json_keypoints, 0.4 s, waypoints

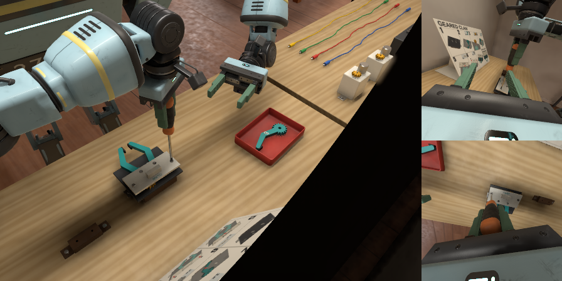R 374 122 202, 0 -1 -100, 54 -84 1, 29. L 394 271 200, 42 -91 0, -91 -42 0, 66. Base. Camera 838 -115 688, -53 42 -74, 60 80 2
{"right": {"points": [374.0, 123.2, 322.3, 360.8, 142.9, 202.2, 387.4, 102.0, 202.5]}, "left": {"points": [343.5, 379.9, 200.2, 355.0, 253.0, 200.3, 433.0, 289.2, 200.2]}, "base": [0.0, 0.0, 0.000]}

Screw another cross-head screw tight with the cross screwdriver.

{"right": {"points": [374.0, 123.5, 325.3, 368.7, 131.6, 205.3, 379.3, 114.7, 205.4]}, "left": {"points": [344.1, 380.3, 199.7, 355.7, 253.4, 199.8, 433.6, 289.6, 199.6]}}
